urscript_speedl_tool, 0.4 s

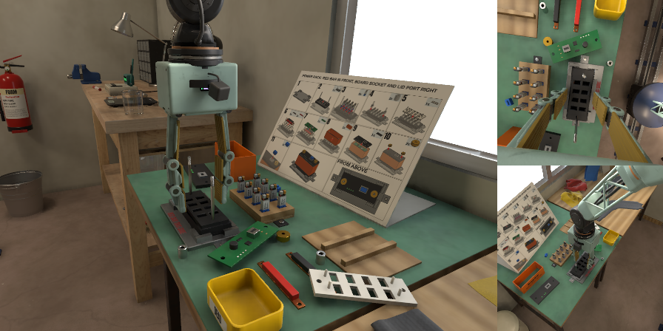R -86 265 572, 1 100 0, -88 1 -48, 68. Camera 325, 1 34 94, 100 -2 0

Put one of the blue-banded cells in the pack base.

speedl(in_tool([-0.026, -0.100, -0.089, -0.02, 0.00, 0.00]), a=5)
rq_move(223)
